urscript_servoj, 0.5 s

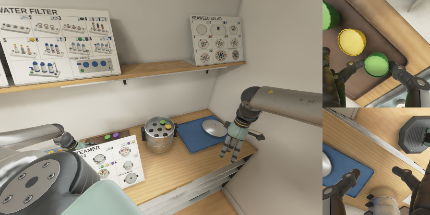R joints 114 2 -127 71 -63 34 -23, 618 -32 281, 0 0 -100, -100 -5 0, 62, tips 0 -41 145, 23 100 132, 0 39 146, -23 100 132. L joints 94 115 -130 79 -45 10 58, 161 738 39, 17 0 -98, -98 -1 -17, 42, tips 0 31 145, 23 -89 139, 0 -28 146, -23 -89 139. Torso joints 885. Base. Head 36 35. Camera 125 55 768, 66 47 -58, 58 -81 0
servoj([1.9931, 0.0335, -2.2084, 1.2362, -1.1030, 0.5995, -0.4089]) # right
rq_move(130) # right
set_thumb([0.000, -0.041, 0.145]) # right
set_index([0.023, 0.100, 0.132]) # right
set_middle([0.000, 0.039, 0.146]) # right
set_ring([-0.023, 0.100, 0.132]) # right
servoj([1.6366, 2.0010, -2.2728, 1.3814, -0.7817, 0.1785, 1.0189]) # left
rq_move(170) # left
set_thumb([0.000, 0.031, 0.145]) # left
set_index([0.023, -0.089, 0.139]) # left
set_middle([0.000, -0.028, 0.146]) # left
set_ring([-0.023, -0.089, 0.139]) # left
set_torso([0.885])
set_base([0.000, 0.000, 0.0000])
set_head([0.6212, 0.6185])

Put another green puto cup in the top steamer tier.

servoj([1.9912, 0.0336, -2.2089, 1.2360, -1.1018, 0.5981, -0.4087]) # right
set_index([0.023, 0.102, 0.129]) # right
set_ring([-0.023, 0.102, 0.129]) # right
servoj([1.5963, 2.0526, -2.1284, 1.4399, -0.8882, 0.1496, 1.0013]) # left
rq_move(199) # left
set_thumb([0.000, 0.027, 0.144]) # left
set_index([0.023, -0.088, 0.139]) # left
set_middle([0.000, -0.023, 0.145]) # left
set_ring([-0.023, -0.088, 0.139]) # left
set_torso([0.886])
set_base([0.000, 0.000, -0.0001])
set_head([0.6191, 0.6190])
